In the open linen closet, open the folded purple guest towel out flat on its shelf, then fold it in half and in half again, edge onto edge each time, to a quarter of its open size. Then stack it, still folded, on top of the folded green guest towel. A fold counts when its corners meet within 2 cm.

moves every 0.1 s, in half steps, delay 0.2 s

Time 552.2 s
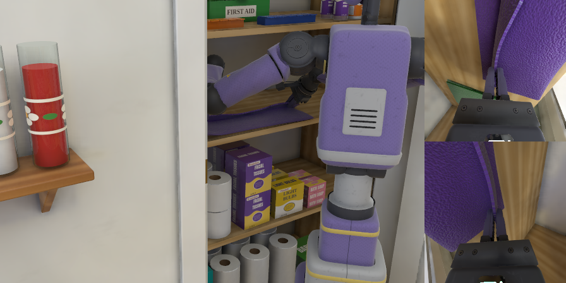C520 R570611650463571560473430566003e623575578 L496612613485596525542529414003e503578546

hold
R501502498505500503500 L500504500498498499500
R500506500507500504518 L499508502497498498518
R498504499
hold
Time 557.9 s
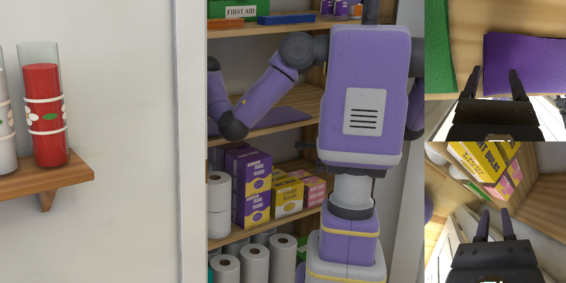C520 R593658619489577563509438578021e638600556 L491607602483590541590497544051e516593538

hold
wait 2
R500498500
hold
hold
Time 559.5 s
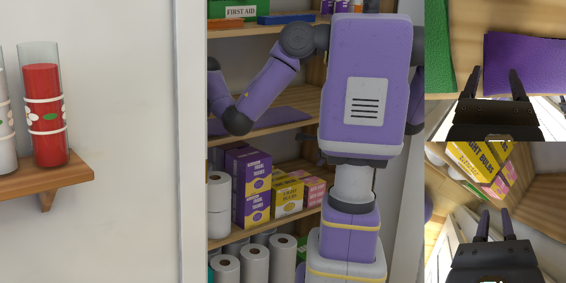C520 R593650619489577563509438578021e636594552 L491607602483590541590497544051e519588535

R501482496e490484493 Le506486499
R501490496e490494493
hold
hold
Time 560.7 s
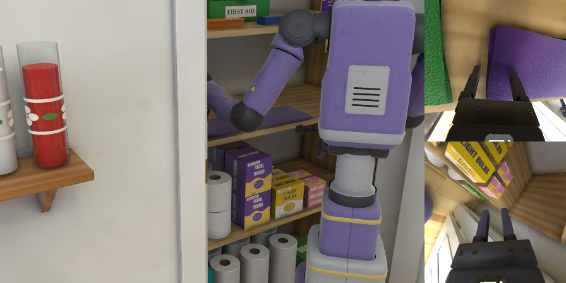C520 R593645619489577563509438578021e633589550 L489616600491589545587485547051e524585533

L499498497501500498500
L501498498503500495485
L501500498504500493500
L501498498504500493490
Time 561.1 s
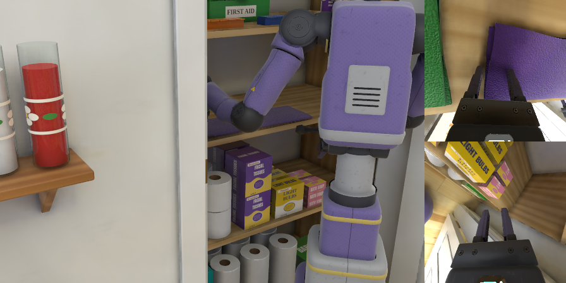C520 R593645619489577563509438578021e633589550 L489617600492589545587484547043e524585533

R501498498 L501498498504500491500
L501498498504500491490
L501498498503500495500
L502498497501500498490
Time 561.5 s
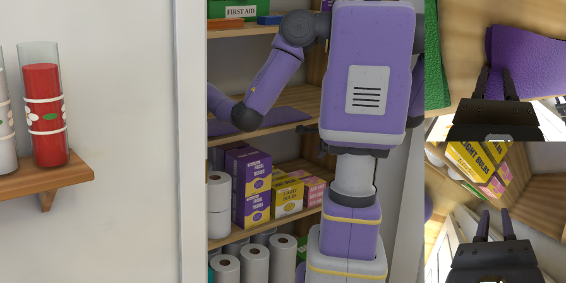C520 R593645619489577563509438578021e633589550 L489617600497588548585477547026e524585533

hold
L503498499
L503498499500500500492
L501500498500500500492
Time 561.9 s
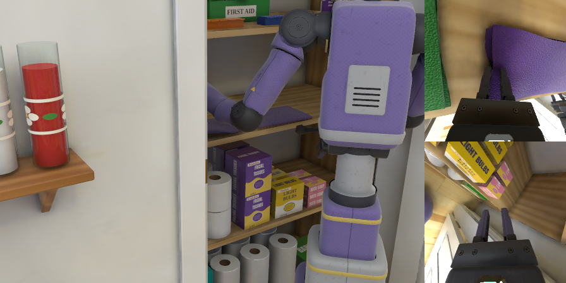C520 R593645619489577563509438578021e633589550 L489616600500587550585474546016e523585533

L501502498499500502493
L501502498499500502493
L503500499499500502493
L506486499
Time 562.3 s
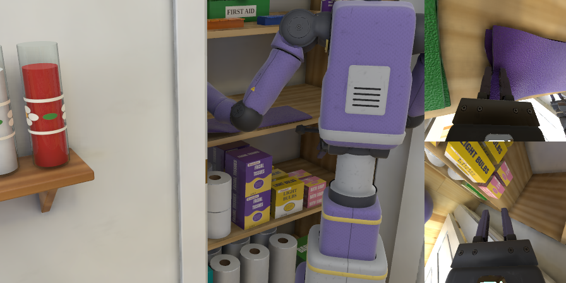C520 R593645619489577563509438578021e633589550 L489616600500587550585473546014e523585533

L509470501
L509462504500500500494
L511462502500500500495
L507476500
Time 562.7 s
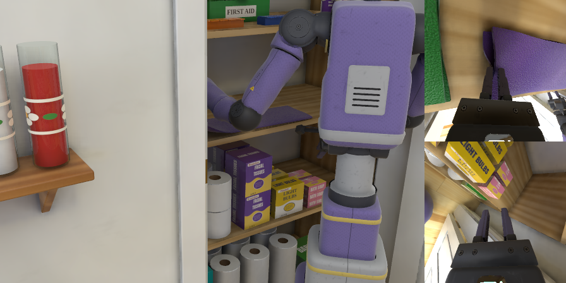C520 R593645619489577563509438578021e633589550 L490611601500587550585474546008e523585533

hold
hold
hold
hold
L517480507504504512500
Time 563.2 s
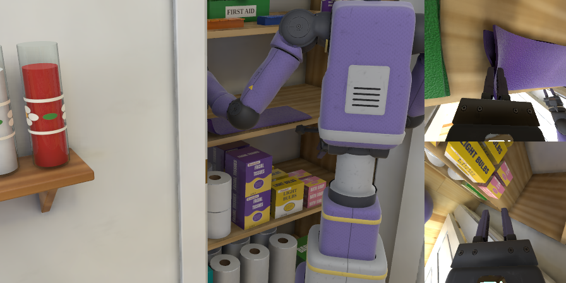C520 R593645619489577563509438578021e633589550 L491608601500587549585474546005e521584534

L533460515507510522500
L549448523511510527500
L562442530516508530500
L569440534520502531500
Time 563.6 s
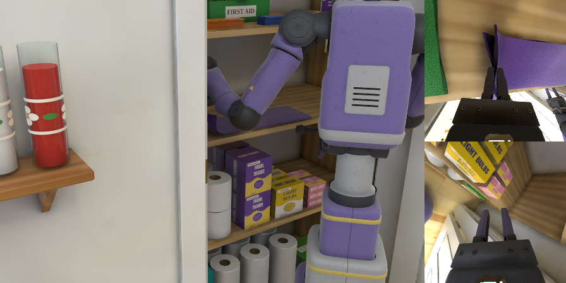C520 R593645619489577563509438578021e633589550 L495602604492585553589482542005e522584533

L572444536524498528500
L575454538523494523500
L577462540519492518500
L578470542513492516500
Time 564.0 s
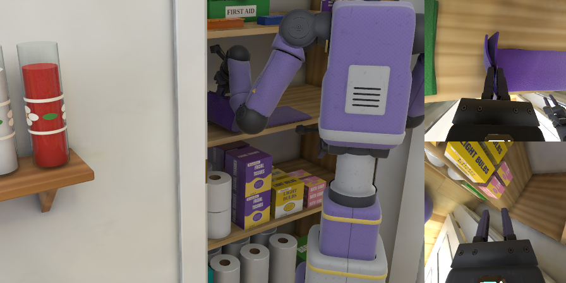C520 R593645619489577563509438578021e633589550 L511590612474572565591497540005e527587534

L579478543510490514500
L582484543506490509500
L584492544501492506500
L584502544495492504500
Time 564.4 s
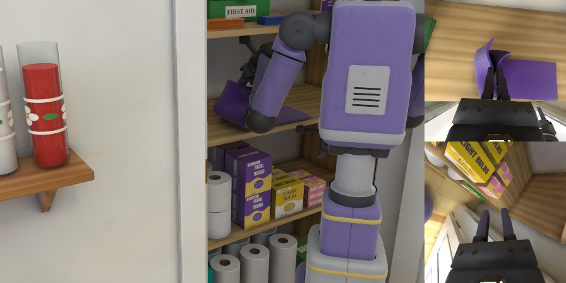C520 R593645619489577563509438578021e633589550 L528584622461562568588503548005e534591546

L582512543490494501500
L582518543485496497500
L581524540482494495500
L578534538477492494500
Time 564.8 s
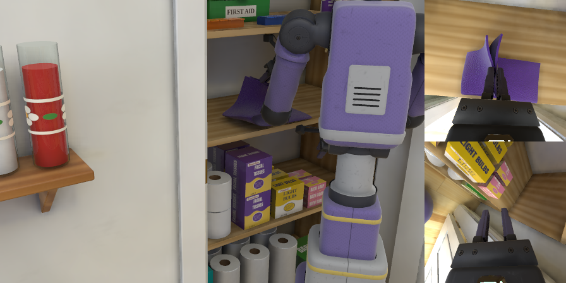C520 R593645619489577563509438578021e633589550 L547585632456564563585507553005e546591562

L576542537472492495500
L573550535467490495500
L566556530466488497500
L553552521471490497500
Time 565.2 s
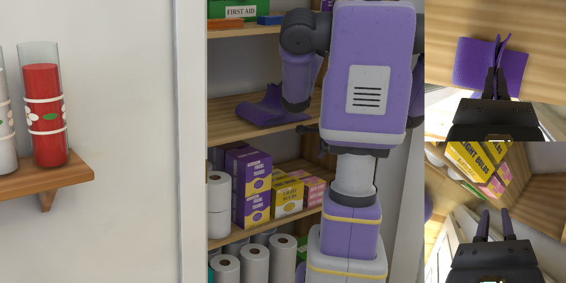C520 R593645619489577563509438578021e633589549 L564593641453575546581515557005e561586574

L540542512478494497500
L522526503487498498500
hold
hold
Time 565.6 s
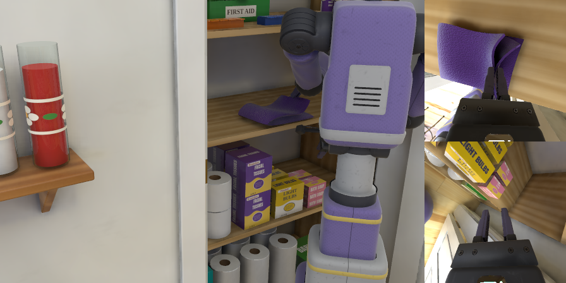C520 R593645619489577563509438578021e633589549 L574603647450582528577527558005e573575583

hold
hold
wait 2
L499500497
hold
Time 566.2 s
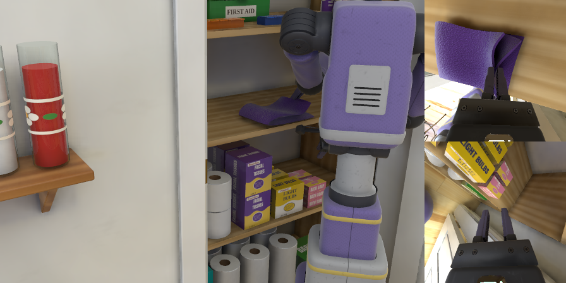C520 R593645619489577563509438578021e633589549 L574604647451583527577527558005e573574584

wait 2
L507506500497500501500
L514512504496504502500
L517516507495506504500
L517518507495508504500
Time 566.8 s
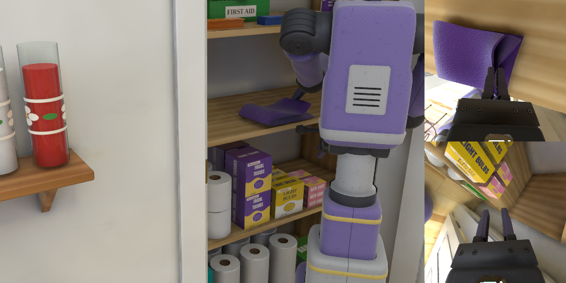C520 R593645619489577563509438578021e633589549 L575606647451583526577528557005e574573584

L514516504497506501500
L509514501498504499521
hold
hold
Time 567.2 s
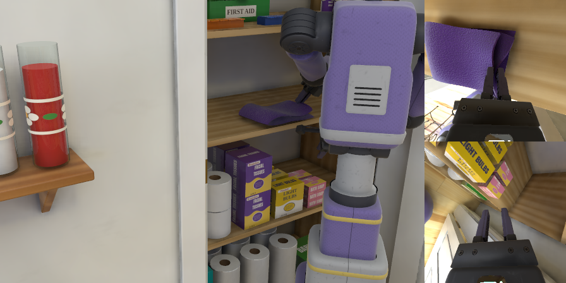C520 R593645619489577563509438578021e633589549 L579609649449582525578533553007e577569587

hold
hold
hold
L501496496
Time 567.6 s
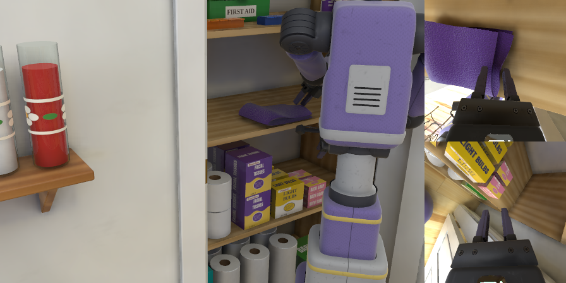C520 R593645619489577563509438578021e633589549 L579610649450583525579532552027e577568587

L502490497501502498500
L506480499504504498500
L506468499507504497500
L505462496507504497500
L503466495507502497500
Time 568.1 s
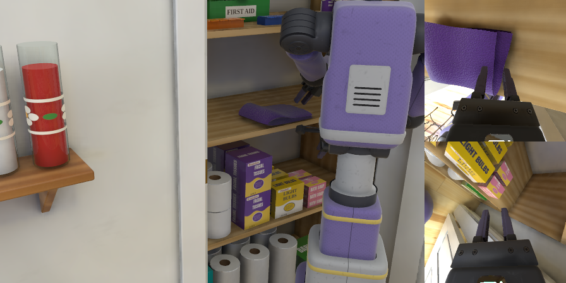C520 R593645619489577563509438578021e633589549 L580608650451583527580531551027e577569587

L503470495504502498500
L501482496
hold
hold
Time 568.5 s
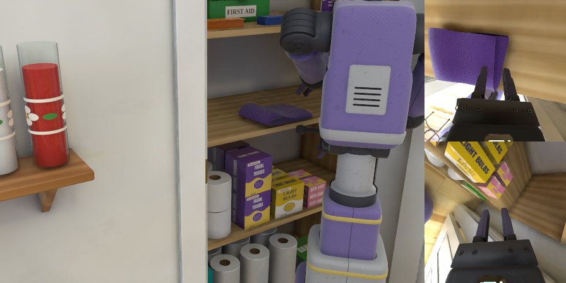C520 R593645619489577563509438578021e633589549 L581601650454583532582527551027e576571585

hold
L501498496
hold
hold
L501496496
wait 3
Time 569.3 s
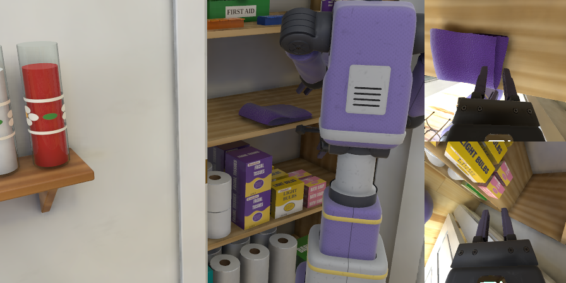C520 R593645619489577563509438578021e633589549 L581600650454583532582527550027e576571586

L478510504497504476511
L456522516493508457517
L446532524495508461500
L452540525497506472500
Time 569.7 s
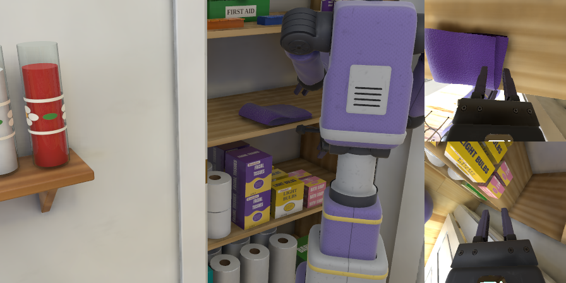C520 R593645619489577563509438578021e633589549 L578602651465588531586517548027e574572585

L469542518498502484500
L486538507
L496526499
L501514496
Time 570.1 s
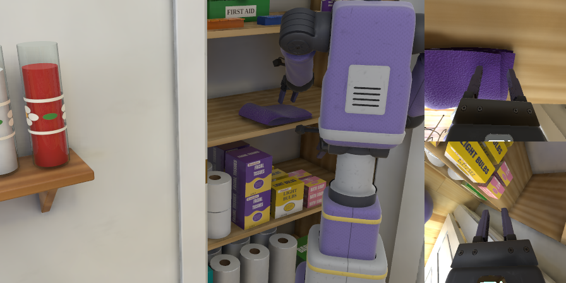C520 R593645619489577563509438578021e633589549 L569611656483594529589503545044e566573587

hold
L501500496500500500491
L498500496
L496500495500500500482
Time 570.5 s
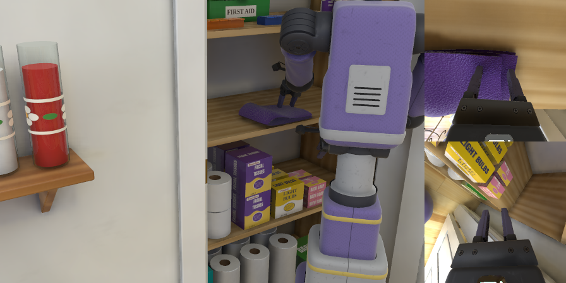C520 R593645619489577563509438578021e633589549 L569614657482594529589503545044e566573587

L496498492501500503500
L496498492501500503490
L496500492499500502490
L496500492498500503490
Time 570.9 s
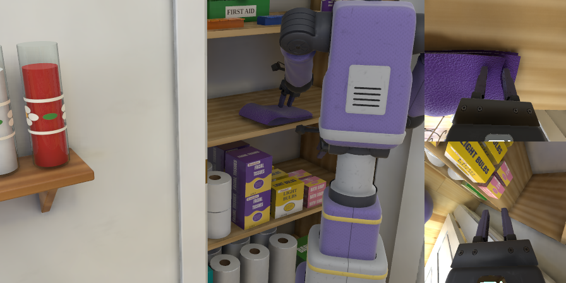C520 R593645619489577563509438578021e633589549 L568614656481594529589504545023e565574587

L494498494499500502490
L494498494500500500494
L496500492
L496500492500500500495
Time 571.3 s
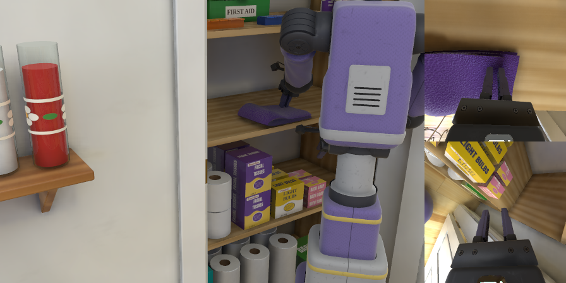C520 R593645619489577563509438578021e633589549 L567614656480594529589505545004e565574587

hold
L501498496
L502492497
L504486498
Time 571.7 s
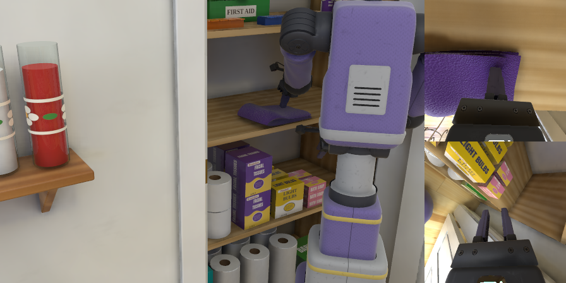C520 R593645619489577563509438578021e633589549 L566614655481594529589505545000e564575586

L507482500
L507482500
L504488498
hold
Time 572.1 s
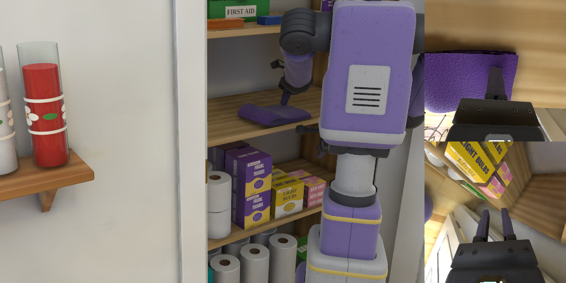C520 R593645619489577563509438578021e633589549 L567611656480594528589505545000e565574587

hold
hold
L497500493500498500538
L495500489500494500540
L494500487501494498540
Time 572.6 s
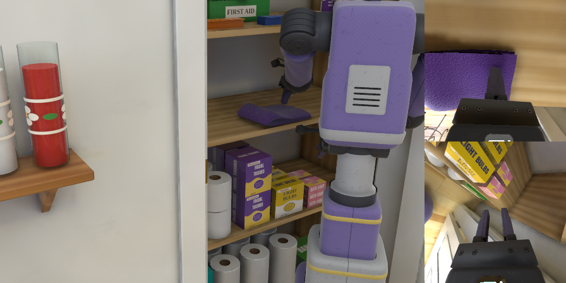C520 R593645619489577563509438578021e633589549 L567611656480594528589505545000e565574587

L494502487501494498540
L497500491500496500538
L499500494
L501508496
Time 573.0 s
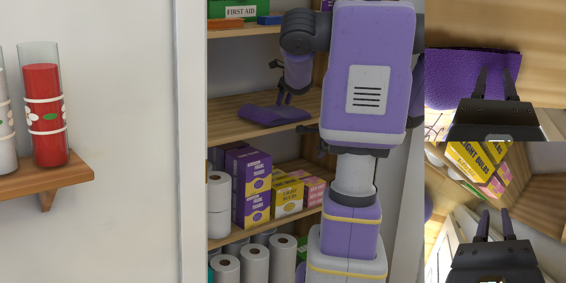C520 R593645619489577563509438578021e633589549 L565611654480594528587504549035e565575586

L502516497
L502514497
L501510496
hold
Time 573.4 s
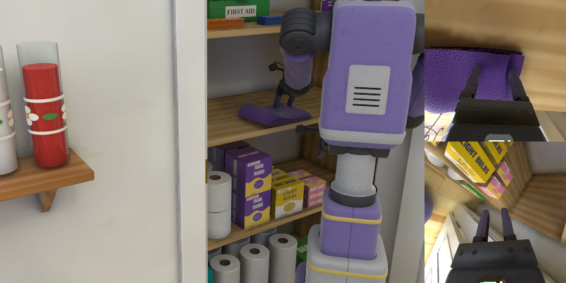C520 R593645619489577563509438578021e633589549 L565614654480594527587504549051e564576585

L501502496500500500490
hold
L499502494500500500490
L496502495500500500490
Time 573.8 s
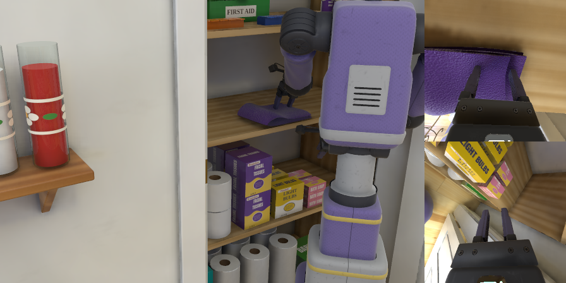C520 R593645619489577563509438578021e633589549 L565615654479594528587505549045e564576585

L496502495500500500490
L497500493501500498490
L494500494502500497490
L494502494502500497490
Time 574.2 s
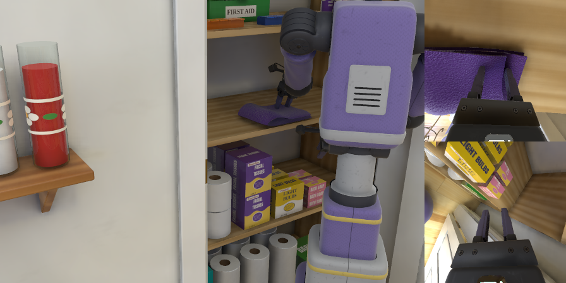C520 R593645619489577563509438578021e633589550 L565615654479594528587505549030e564576585

L494502494502500497490
L493502493501500496490
L493502493501500496490
L494504494501500498490
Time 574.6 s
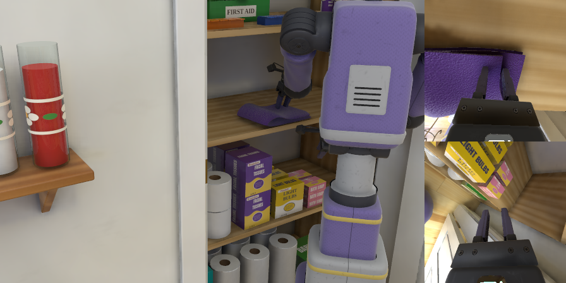C520 R593645619489577563509438578021e633589549 L564614653482594529587502549022e564577584

L494504494501500498490
L494504494500500500490
L496504495500498500490
L499498497500498500491
